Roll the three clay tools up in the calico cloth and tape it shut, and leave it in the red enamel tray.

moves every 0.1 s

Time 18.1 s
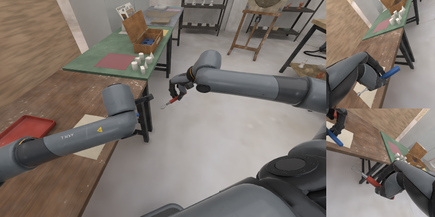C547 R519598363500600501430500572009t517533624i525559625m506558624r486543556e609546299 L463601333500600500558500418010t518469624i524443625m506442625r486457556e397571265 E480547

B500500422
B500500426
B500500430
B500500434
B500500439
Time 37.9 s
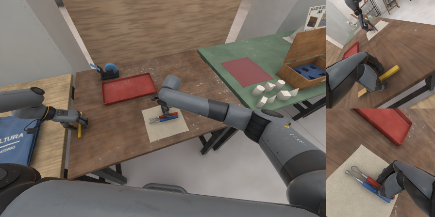C554 R507649350514589456476546585010t516532624i525558624m506558624r486543556e578582294 L390650330500600499405500467033t517478624i526429625m506429625r487460567e379539267 E506554

hold
hold
R501501500 L500501501
R501501499 L500502500
hold
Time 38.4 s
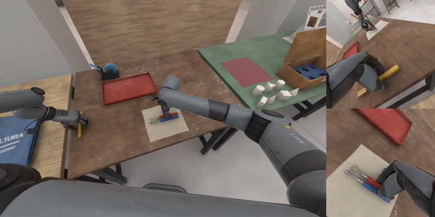C554 R507649349513589456476546585010t516532624i525558624m506558624r486543556e578582294 L390651330500600499405500467033t517478624i526429625m506429625r487460567e379540268 E506554

hold
hold
R500501499t501510497i500496499 Lt500497500i500501500m500502500
Rt500504499i500498499m500498499 Lt500494500i500505500m500506500
Rt500499500i500501500m500501500 Lt500494500
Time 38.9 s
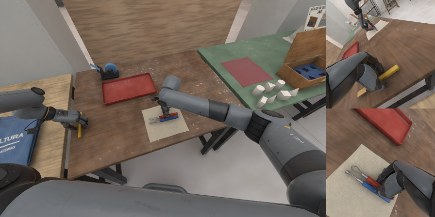C554 R507649349513589456476546585010t516532624i525559624m506558624r486543556e579582294 L390651330500600499405500467027t517475624i526431625m506432625r487460567e379539268 E506554

Ri500501500 Lt500494500i500505500m500506500
Rt500498500i500502500m500502500 Lt500494500i500505500m500506500
Rt500498500i500502500m500502500 Lt500493500i500505500m500506500
Rt500496500i500504500m500504500 Lt500493499i500505500m500506500
Rt500498500i500504500m500505500r500498504 Lt500493499i499505500m500506500
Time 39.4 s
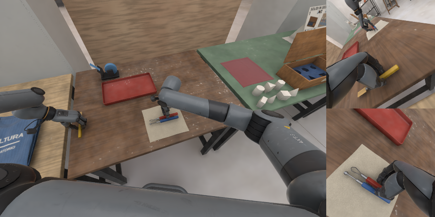C554 R507650349513589456476546585018t516528624i525562624m506562624r486543556e579582294 L390651330500600499405500467012t517468624i525438625m506440625r487460567e379539268 E506554

Ri500504500r500499505 Lt500498499i499505500m500501499
Rm500503500r500499505
Rr500499506 Lt501494498i500502499m500503498r500500499
Rr500499505 Lt501490497i500503498m500506498r500500497
Rr500499504 Lt501487496i500504498m500507498
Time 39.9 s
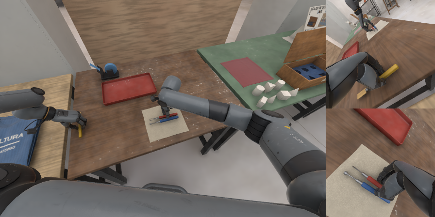C554 R507650349513589456476546585022t516527624i525565625m506565624r487541565e579582294 L390651330500600499405500467010t517467624i525440625m506441624r487460565e379540267 E506554

Rr500499502 Lr500500497
Rt501501500 Lt501488497r500500497
Rr500500501 L500500500r500500497
Li500505498r500500497
hold
Lr500500497
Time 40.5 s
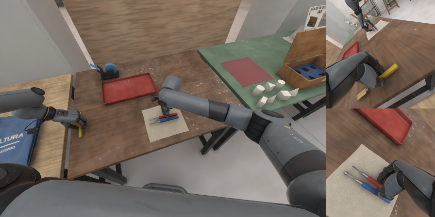C554 R507650349513589456476546585021t517528624i525565625m506565624r487540567e579582294 L390651330500600500405500467009t517466624i525440624m506441625r487460560e379540268 E506554

Le498505495
Le497508491
Lr500499499e497508491
Le497508491
Le497509491
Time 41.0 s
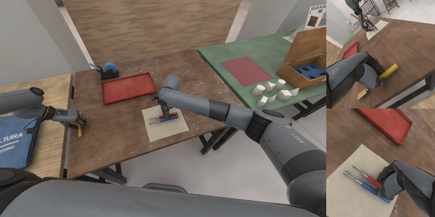C554 R507649349513589456476546585021t517528624i525565625m506565624r487540567e579582294 L390650330500600500405500468009t517466624i525440624m506441625r487459558e377542264 E506554

Lr500499499e497510491
R500500500 Le498509490
Le497510490
Lr500499499e498512489
Le498514488
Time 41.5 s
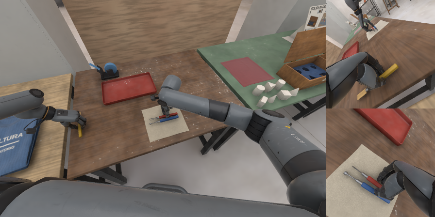C554 R507649349513589456476546585021t517528624i525565625m506565624r487540567e579582294 L390650330500600499405500467009t517466624i525440624m506441625r487458557e376548258 E506554

Re501497501 Le499516488
Le499518487
Le500521487
L501501500e501523486
Le503525486
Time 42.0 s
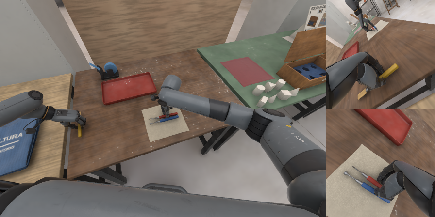C554 R507648349513589456476546585021t517528624i525565625m506565624r487540567e579581294 L390650330500600500405500467009t517466624i525440624m506441625r486457556e376558251 E506554

Le505528486
Le507530487
R501498500 L501497500e507526489
R501489500 L501488500e502509492
R503480500 L503479501
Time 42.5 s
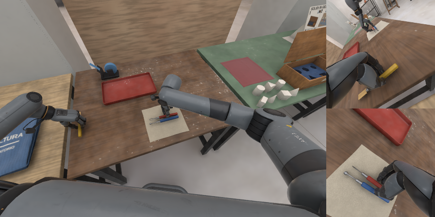C554 R508647349513589456476546585021t517528624i525565625m506566624r487540567e580581294 L390648330500600499405500467009t517466624i525440624m506441625r486457556e379570244 E506554

R506475500501500501500 L507476501
R511474499502499501500 L511477500
R516475498504497502500 L515477500501498499500
R519477498505495503500 L519477501502495499500
R524478497506494503500 L522478500502492499500
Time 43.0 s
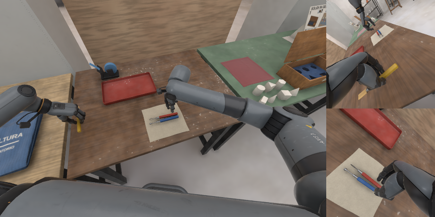C554 R514633349512592462471540587021t517528624i525566625m506566624r487540567e590577292 L397635331501600501407501464009t517466624i525440624m506441625r486457556e377563240 E506554

R528479497507494503500 L525480499503490498500
R530483497507495504500 L527483500504489497500
R531486497507495504500e533490478 L529485502504488498500e499490487
R533489496508494504500e533488475 L530487503504488498500e499488490
R533490496508494504500 L531488503504488498500
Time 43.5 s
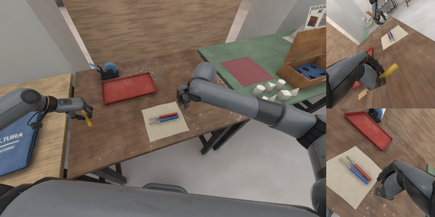C554 R530624348509597477459524588021t517528624i525566625m506566624r487540567e608572281 L412626332503600508417507445009t517466624i525440624m506441625r486457556e376557233 E506554

R533493497507494503500 L532489503504488498500
R532494498507494503500 L533490503504487498500
R530495498507495504500 L535491502504487498500
R529497497506495503500 L536492500505487497500
R530498496506495503500 L536494499505487497500
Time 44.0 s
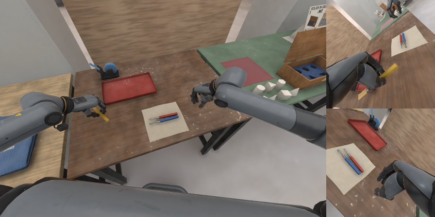C554 R547621347504600492449509585021t517528624i525566625m506566624r487540567e621566265 L430621333504599516432514428009t517466624i525440624m506441625r486457556e375555230 E506554

R529499495506496503500 L536495500505487497500
R527500495505496503500 L537496501505487498500
R522500497504497502500 L538497502505486498500
R512500500502498501500 L539498503505486498500e523551506
L539499503505487498500e519538513
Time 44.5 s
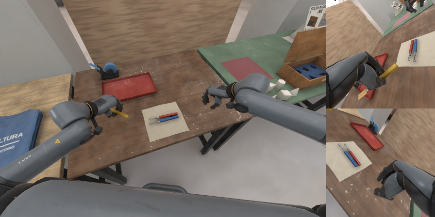C554 R559621345500600501443500582021t517528624i525566625m506566624r487540567e626559254 L451619334503597525454524415009t517466624i525440624m506441625r486457556e385582230 E506554

R500500501500500500500 L536500502504487498500e524538513
R500500500 L535501501504487497500e533543510
L536502501505487497500e538543509
L537504501505487498500e541538510
L536504501504487498500e542532510
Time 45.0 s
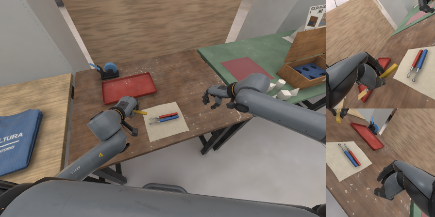C554 R559621345500600501443500582021t517528624i525566625m506566624r487540567e627559254 L471620335500594533477532408009t517466624i525440624m506441625r486457556e403604236 E506554

L536504500504488498500e542527509
L535506500504488498500e542523509
L535506501504488498500e541519510
L534507502504489498500
L533508502504489498500
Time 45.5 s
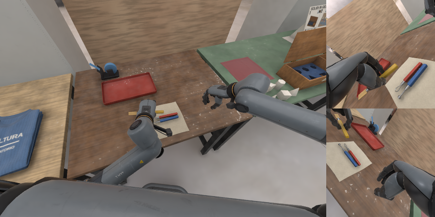C554 R559621345500600501443500582021t517528624i525566625m506566624r487540567e627559254 L490623335495592540500540408010t517466624i525440624m506441625r486457556e425616241 E506554

L531509501503489498500
L530510500503490499500e531506512
L527513500503490499500e520503521
L525516501503490498500e514500527
L522517502503492498500e512498526
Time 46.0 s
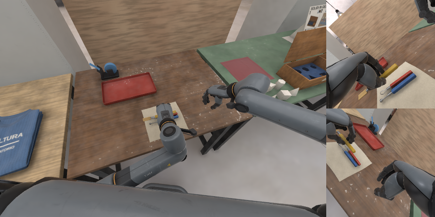C554 R559621345500600501443500582021t517528624i525566625m506566624r487540567e626559254 L506629336489589544520545413010t517466624i525440624m506441625r486457556e440619250 E506554

L517518502502494499500e510498520
R499500500 L511520501e506499509
L505519500e503500502
R500500499 L502511499e501500500
hold
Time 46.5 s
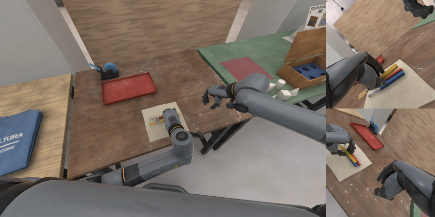C554 R559621345500600501443500582021t517528624i525566625m506566624r487540567e627559254 L512639336487588545525547415010t517466624i525440624m506441625r486457556e443618255 E506554

L500500500
L500500500
L500501500
L500503500500501500500
L500506501500502501500
L500508501499503502500
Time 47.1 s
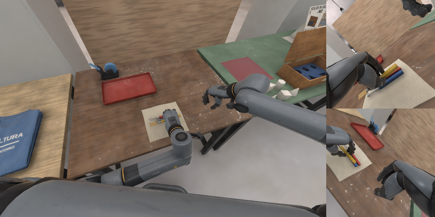C554 R559621345500600501443500582021t517528624i525566625m506566624r487540567e627559254 L512640336488588545523547415010t517466624i525440624m506441625r486457556e443618255 E506554

L500508501499504502500
L499509501499504502500
L499509501500503502500
L500509501500502501500
L500509500
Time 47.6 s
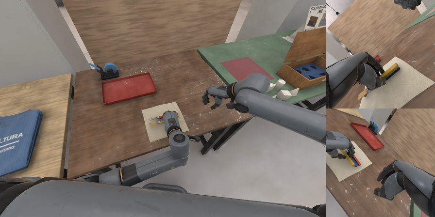C554 R559621345500600501443500582021t517528624i525566625m506566624r487540567e627559254 L512645337487589545517546413010t517466624i525440624m506441625r486457556e441618255 E506554

L500508500500501500500
L500506500
L500503500
hold
hold
Lt500501500i500498500m500498500
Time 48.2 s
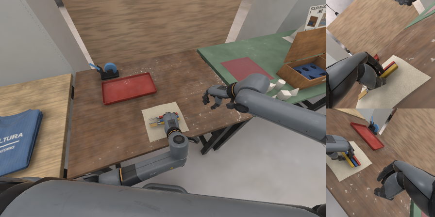C554 R559621345500600501443500582021t517528624i525566625m506566624r487540567e627559254 L512648337488589545516546413010t517466624i525440624m506441625r486457556e440618255 E506554

Lt500501500
Lt500499500i500498500m500498500
Lt500499500i500498500m500498500
Li500498500m500498500
Li500498500m500498500
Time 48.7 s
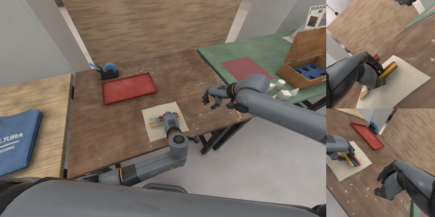C554 R559621345500600501443500582021t517528624i525566625m506566624r487540567e627559254 L512648337488589545516546413014t517467624i525436624m506438625r486457556e440618255 E506554

Li500498500m500498500
Li500498500m500498500
Li500498500m500498500
Li500497500m500498500
Li500497500m500498500
Li500497500m500498500
Li500496500m500498499
L499500500503498500500m500498500
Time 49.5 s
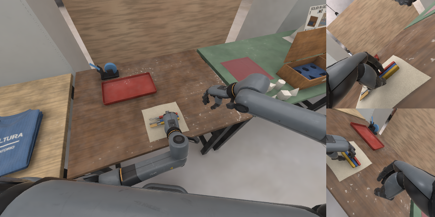C554 R559621345500600501443500582021t517528624i525566625m506566624r487540567e627559254 L512648337488589545516546413018t517467624i526431624m506433625r486457556e440618255 E506554

L499501499507497499500i500496501m500498500
L499501498509496499500i500496501m500497500
L499502499508496499500i500497500
L499501501505498499500
L500500503m500497500
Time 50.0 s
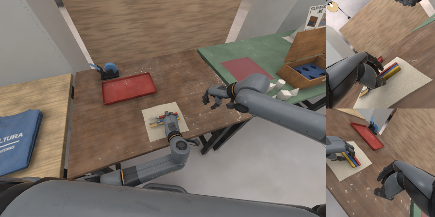C554 R559621345500600501443500582021t517528624i525566625m506566624r487540567e627559254 L511648337486582555522557421023t517467624i526426625m506430625r486457556e441618255 E506554

L499500504m500497500
L499499504m500497500
L500499503m500497500
L500499503m500498500
L499499503
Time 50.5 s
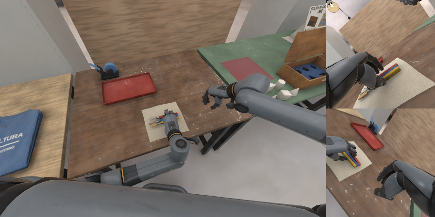C554 R559621345500600501443500582021t517528624i525566625m506566624r487540567e627559254 L511648339486582555522557421025t517467624i526425625m506426625r486457556e441618256 E506554

L498500503
hold
hold
hold
Rt500495500i500505500m500505500 L499494498t500510500i500504500m500504500r500502510
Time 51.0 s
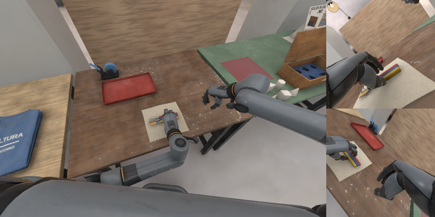C554 R559621345500600501443500582021t517528624i525566625m506566624r487540567e627559254 L511648340486582555522557421025t517467624i526425625m506425625r486457556e441618256 E506554

L497488498
L494486500498500500500e494499501
R498500501 L491487502496501500500
R492501507 L489487504494502499500r500500501
R484502513500501500500 L487488504492503499500
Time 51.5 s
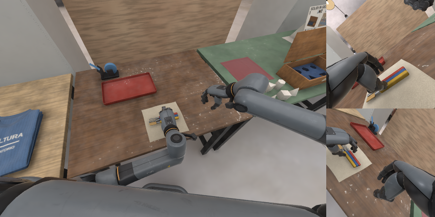C554 R558622347500600501443500582031t517523624i526570625m506570624r487540567e626561256 L507641340488585550521552417031t517477624i526429624m506429625r487459566e437617256 E506554

R478503516 L484489506491503499500
R476505517 L481490507491502498500
R476505518501501500500 L481491508491503498500
R475505517 L481493509490503499500
R473506517501501500500 L481495511490503499500
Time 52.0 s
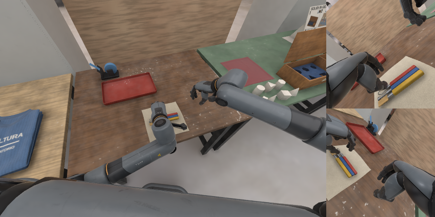C554 R546624356500600501444500583031t517523624i526570625m506570624r487540567e618570267 L498636344493593535517536408031t517477624i526429624m506429625r487460566e431616255 E506554

R470507517 L481497512490504499500e489496507
R469509516501501500500 L481498513490504499500e489496509
R469511514 L482499513491503498500e492496509
R471512512501501501500 L483501513491503498500
R472513509 L485502513491503499500
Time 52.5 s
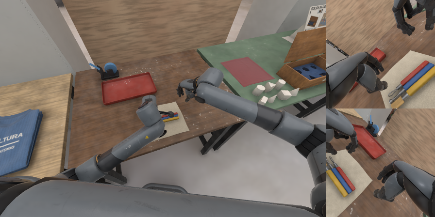C554 R529630364500600501445499584031t517523624i526570625m506570624r487540567e606578278 L488636350497598517511518402031t517477624i526429624m506429625r487460566e426614259 E506554

R472514508501501500500 L487505512491503499500
R474518506501501500500 L488508511492503499500
R479521503501501500500 L491511509493502499500
R484522501e487510503 L494513508495501499500
R490521500501501501500e490508500 L497514506
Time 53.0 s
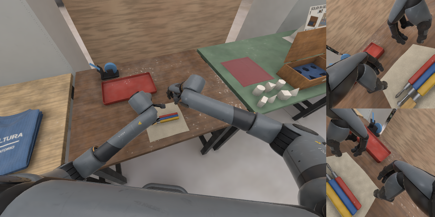C554 R517640367500600502447498585031t517523624i526570625m506570624r487540567e595585283 L482641355500600503507503400031t517477624i526429624m506429625r487460566e425613263 E506554

R495519499 L499514503499500500500
R498512499 L500508501
R499504500 L500503500
hold
hold
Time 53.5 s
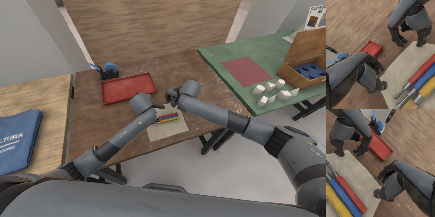C554 R515645367499600503447497585031t517523624i526570625m506570624r487540567e593587283 L482645356500600502507502400031t517477624i526429624m506429625r487460566e425613263 E506554

R501503499 L500502499
R502506499 L500505499
R502507499 L500507499
R501507499 L500507500
R502508499 L500507499
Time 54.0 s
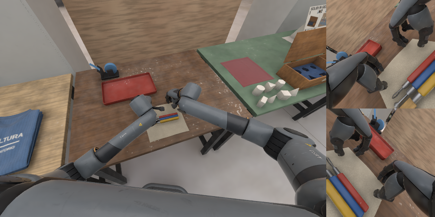C554 R516649367499600503447497585031t517523624i526570625m506570624r487540567e593588282 L482648356499600502507502400031t517477624i526429624m506429625r487460566e425613262 E506554

R502507499 L500506499
R501505500 L500504499
R500504500 L499503500
R500503500 L499503500
R500502500 L499502500
